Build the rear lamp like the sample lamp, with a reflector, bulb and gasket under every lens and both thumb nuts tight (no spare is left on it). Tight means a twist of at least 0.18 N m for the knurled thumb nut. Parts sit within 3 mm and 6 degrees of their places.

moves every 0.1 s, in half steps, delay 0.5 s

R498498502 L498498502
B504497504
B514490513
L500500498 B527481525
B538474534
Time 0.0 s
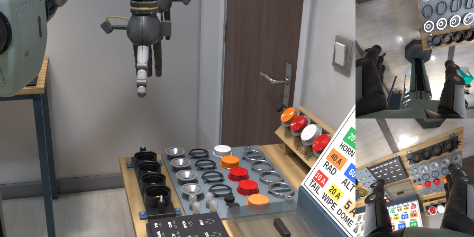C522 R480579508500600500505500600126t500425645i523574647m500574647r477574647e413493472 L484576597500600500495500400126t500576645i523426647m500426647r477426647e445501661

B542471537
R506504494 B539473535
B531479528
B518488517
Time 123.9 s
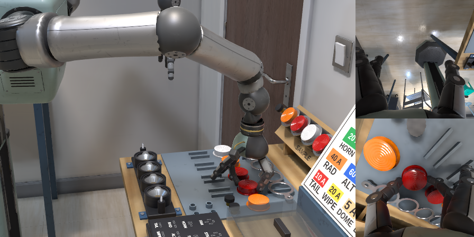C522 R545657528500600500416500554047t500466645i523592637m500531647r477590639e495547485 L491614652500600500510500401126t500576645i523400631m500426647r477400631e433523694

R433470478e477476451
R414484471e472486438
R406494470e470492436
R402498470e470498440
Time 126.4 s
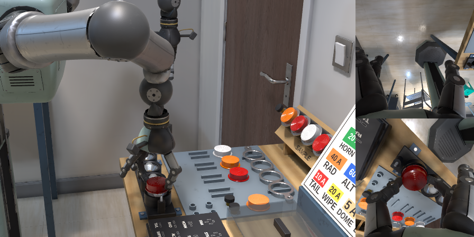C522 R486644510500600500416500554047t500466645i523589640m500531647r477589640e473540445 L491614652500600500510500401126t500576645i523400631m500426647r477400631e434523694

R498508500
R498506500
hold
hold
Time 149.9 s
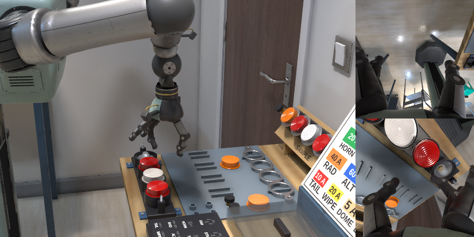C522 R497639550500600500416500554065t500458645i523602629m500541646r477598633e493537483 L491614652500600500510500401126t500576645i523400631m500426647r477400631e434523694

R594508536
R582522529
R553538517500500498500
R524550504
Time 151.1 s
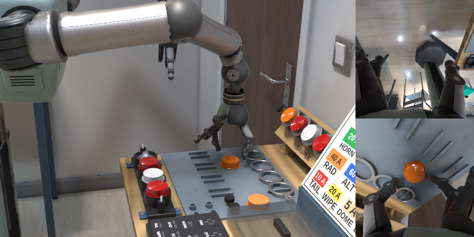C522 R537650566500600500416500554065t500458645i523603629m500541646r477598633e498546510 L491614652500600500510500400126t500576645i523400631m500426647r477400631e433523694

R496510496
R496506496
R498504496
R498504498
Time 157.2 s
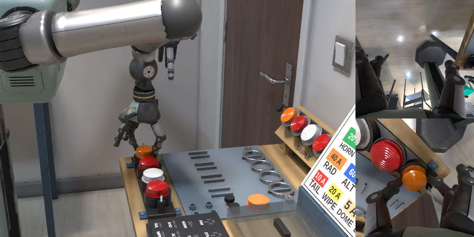C522 R475647560500600500416500554046t500466645i523586641m500531647r477590639e497543498 L491614652500600500510500401126t500576645i523400631m500426647r477400631e433523694

Rt500501500m500498500r500501499
Rt500499500m500501500r500501500
hold
Rt500499500m500501500r500499501
Rt500499500m500501500r500499501
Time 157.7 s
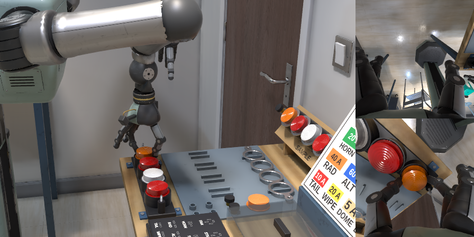C522 R475647560500600500416500554046t500466645i523586641m500531647r477590639e497544498 L491614652500600500510500401126t500576645i523400631m500426647r477400631e433523694

Rt500497500m500503500
Rt500494500i500505497m500507500r500504497
Ri500510494m500506500r500506495
Rt500497500i500511493r500505496
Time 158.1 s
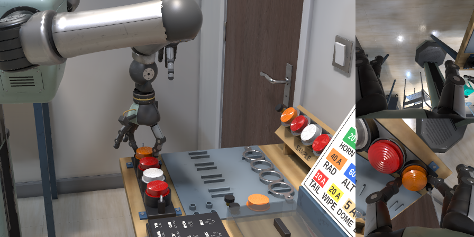C522 R475647560500600500416500554050t500465645i523586641m500532647r477590640e497544498 L491614652500600500510500401126t500576645i523400631m500426647r477400631e433523694

Ri500510493r500510492
Ri500508494
R500494498r500508494
R502472498i500503497r500505496
R508452496r500504497
R528460494i500501499r500504496
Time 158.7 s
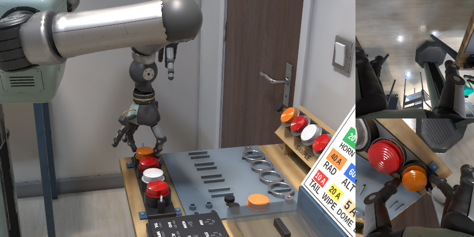C522 R475647560500600500416500554060t500460645i523596635m500538647r477591639e497544498 L491614652500600500510500401126t500576645i523400631m500426647r477400631e433523694

R544478495
R534492496r500504496
Rr500502498
hold
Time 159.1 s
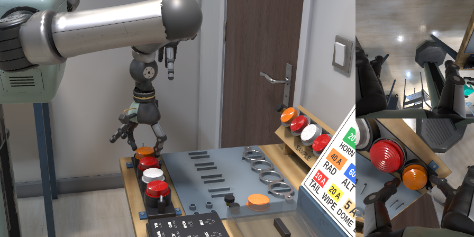C522 R476644560500600500416500554060t500460645i523601630m500538647r477599633e496540496 L491614652500600500510500401126t500576645i523400631m500426647r477400631e433523694

hold
R536498494500490500500t500502500m500498500r500505496e498492492
R575498489500480500500t500505500m500495500e495490484
R598498490500474500500e497494486
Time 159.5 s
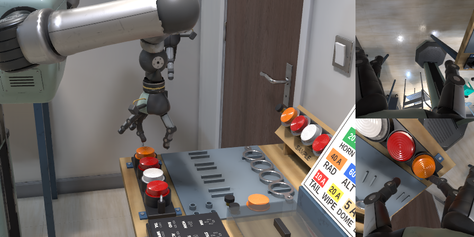C522 R483639559500600500416500554060t500460645i523603629m500538647r477599633e495539493 L491614652500600500510500401126t500576645i523400631m500426647r477400631e433523694

R606500489500472500500t500505500m500495500e500498496
R610498491502470500500t500505500m500495500e500496504
R606498491502470498500t500503499i500499501m500495499r500501499
R603496488500470498500t500501500i500500499m500499500
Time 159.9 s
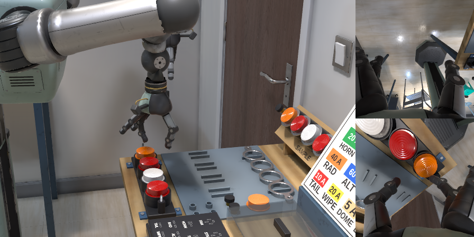C522 R488639559500600500413500550059t500461645i523603629m500538647r477599633e495537492 L491614652500600500510500401126t500576645i523400631m500426647r477400631e433523694

R607498485500470498500t500502500i500499500m500498500
R605498487500470498500t500505499i500497503m500493499r500499500
R605500487500472498500t500501500i500501500m500498500r500502498
R605498487500472498500m500501500r500503497
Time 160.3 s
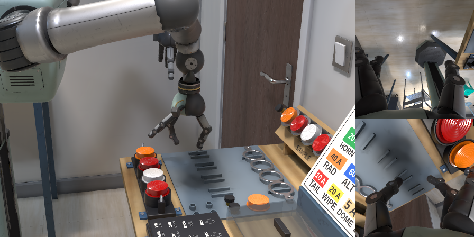C522 R512639557499600500405499531048t500466645i523603629m500532647r477601630e495536492 L491614652500600500510500401126t500576645i523400631m500426647r477400631e433523694

R605500487500470498500i500501499r500504496
R595510488500472498500
R582522491502476498500m500501500r500504496
R550540493502480498500i500502498r500504496e503568556
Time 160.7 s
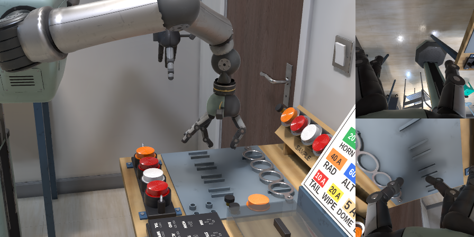C522 R535639555499600500400499509041t500469645i523602630m500528646r477599632e496537500 L491614652500600500510500401126t500576645i523400631m500426647r477400631e433523694

R518550495500486498500r500504496e504570532
R502538494
R498514496500498498500
hold
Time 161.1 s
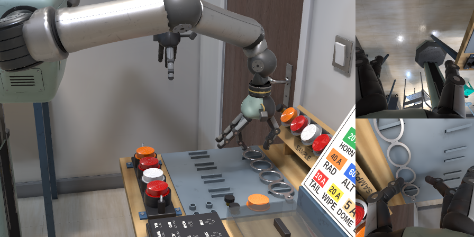C522 R557641552499600500401499488044t500468645i523601631m500530646r477599633e497544515 L491614652500600500510500401126t500576645i523400631m500426647r477400631e433523694

Rr500504496
hold
hold
R496498496
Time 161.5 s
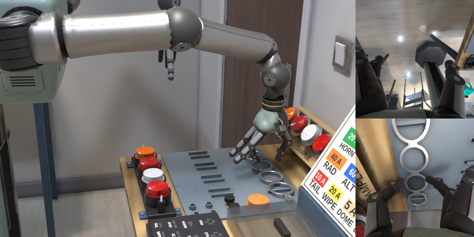C522 R562649552499600500402499479044t500468645i523601631m500530646r477598633e497553519 L491614652500600500510500401126t500576645i523400631m500426647r477400631e433523694

R496498494r500504496
hold
hold
hold
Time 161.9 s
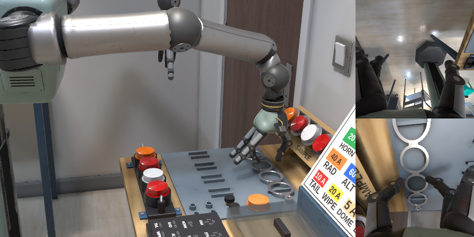C522 R562649552500600500402500479044t500468645i523601631m500530646r477598633e497553519 L491614652500600500510500401126t500576645i523400631m500426647r477400631e433523694

R496520498r500504496
R494538500
R494534498
R496522496
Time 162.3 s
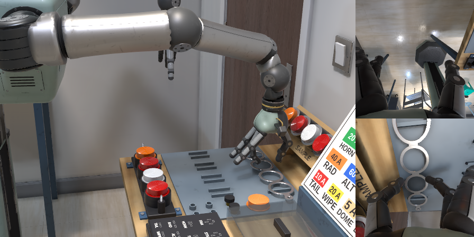C522 R562649551500600500402500479044t500468645i523601631m500530646r477598633e497553518 L491614652500600500510500401126t500576645i523400631m500426647r477400631e433523694

R496514496r500504496
R494510498
R496506498
R496502496
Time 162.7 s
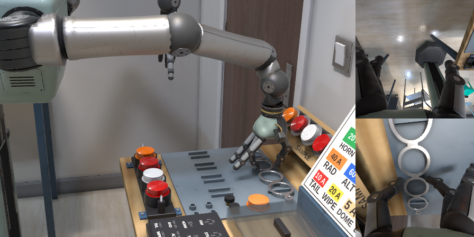C522 R562655552500600500402500479044t500468645i523601631m500530646r477598634e497557519 L491614652500600500510500401126t500576645i523400631m500426647r477400631e433523694

R496500496
Rr500504497
hold
hold
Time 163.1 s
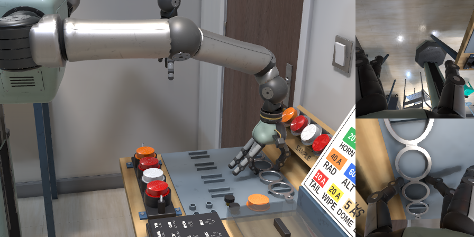C522 R562658552500600500402500479044t500468645i523601631m500530646r477597634e497559520 L491614652500600500510500401126t500576645i523400631m500426647r477400631e433523694

Rt500503500i500502498m500497500r500504496
Rt500505500m500495500
hold
Rt500505500m500496500
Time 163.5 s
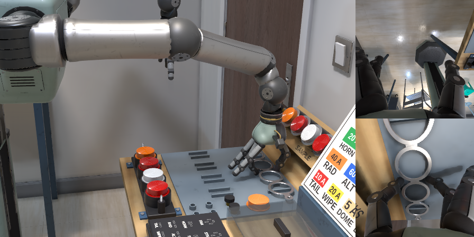C522 R562658552500600500402500479044t500468645i523601631m500530646r477598633e497559519 L491614652500600500510500401126t500576645i523400631m500426647r477400631e433523694

Rt500505500m500496500
Rm500496500
Rt500505500m500496500
Rt500505500m500495500
Rt500501500m500499500
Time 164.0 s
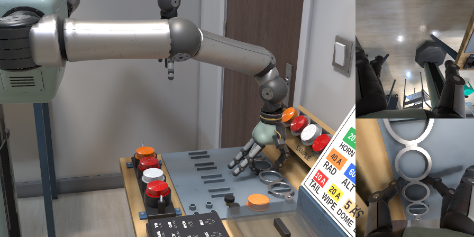C522 R562658552500600500402500479036t500472645i523600631m500526646r477599633e497559519 L491614652500600500510500401126t500576645i523400631m500426647r477400631e433523694

Rt500503499i500501499m500494498r500502498
Rt500503499i500498502r500499500
Rt500505499i500496503m500492498r500498502
Ri500496503m500493499r500498501
Ri500496503
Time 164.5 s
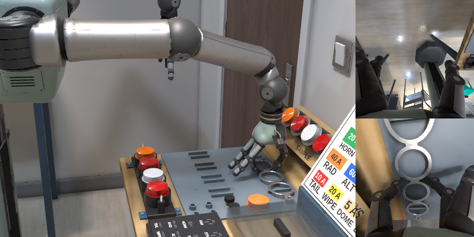C522 R562658552500600500402500479029t500476645i523600631m500523647r477598633e497559519 L491614652500600500510500401126t500576645i523400631m500426647r477400631e433523694

Ri500495504r500499500
Ri500495504m500494498
R496484498
R496454498i500500499
R494430498
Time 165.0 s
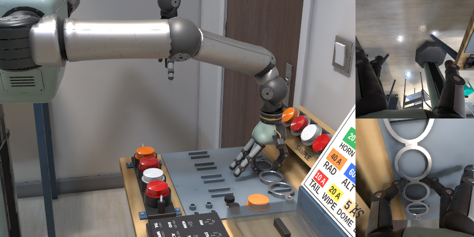C522 R562658552500600500402500479028t500476645i523596635m500521647r477593637e497559519 L491614652500600500510500401126t500576645i523400631m500426647r477400631e433523694

R490424499
R474434496
R447448489
R421468479
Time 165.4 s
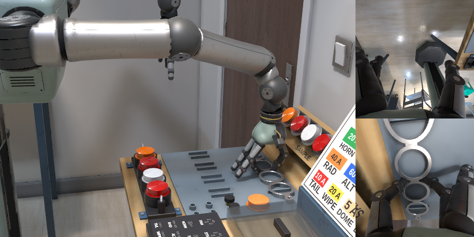C522 R562656552500600500402500479027t500476645i523591638m500521647r477589640e497556518 L491614652500600500510500401126t500576645i523400631m500426647r477400631e433523694

R400486476
R390496475
R388502473
R390502475e486492433
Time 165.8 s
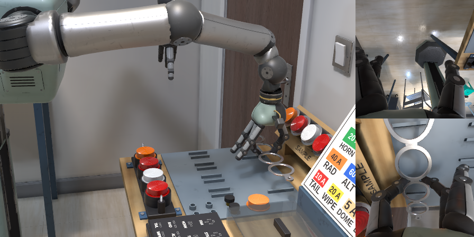C522 R558641552500600500402500479027t500476645i523589640m500521647r477589640e497544509 L491614652500600500510500401126t500576645i523400631m500426647r477400631e433523694

R390500477e484490443
R390498477
R390498475
R390498475
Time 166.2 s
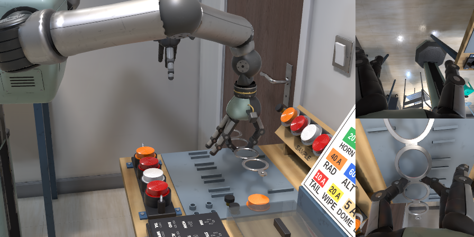C522 R537639547501600500402501479027t500476645i523589640m500521647r477589640e495540488 L491614652500600500510500401126t500576645i523400631m500426647r477400631e433523694

R390498475
R392498475e488496473
R400496476e489494479
R423502481500502502500e493502486
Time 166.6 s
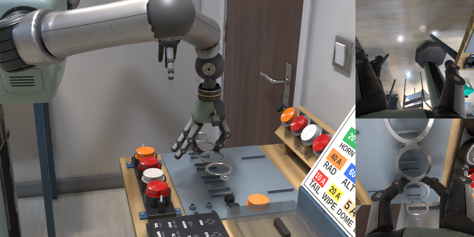C522 R513639542501600500402501479027t500476645i523589640m500521647r477589640e491539476 L491614652500600500510500401126t500576645i523400631m500426647r477400631e433523694

R451516487
R473522492
R490520497
R496514498
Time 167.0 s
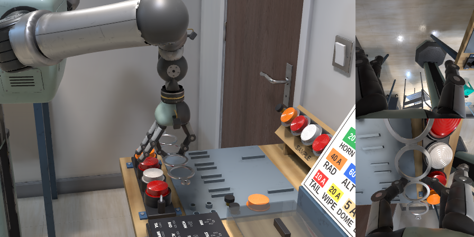C522 R490639537501600500402501479027t500476645i523589640m500521647r477589640e488538469 L491614652500600500510500401126t500576645i523400631m500426647r477400631e433523694

R498508498
hold
hold
hold
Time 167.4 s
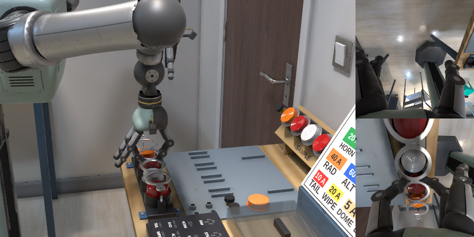C522 R480642534500600500402500480027t500476645i523589640m500521647r477589640e489541468 L491614652500600500510500401126t500576645i523400631m500426647r477400631e433523694

hold
hold
hold
R498498500
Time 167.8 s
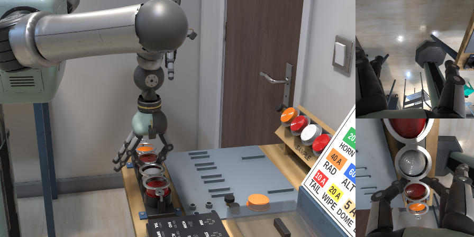C522 R480644534500600500402500480027t500476645i523589640m500521647r477589640e489542468 L491614652500600500510500401126t500576645i523400631m500426647r477400631e433523694

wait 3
R500502500
R500506500500498500500
R498510498
R498510498
R498510498
R498510498
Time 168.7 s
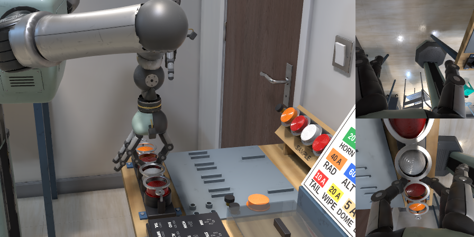C522 R481644535500600500402500480027t500476645i523589640m500521647r477589640e489542468 L491614652500600500510500401126t500576645i523400631m500426647r477400631e433523694

R498498498
hold
hold
hold
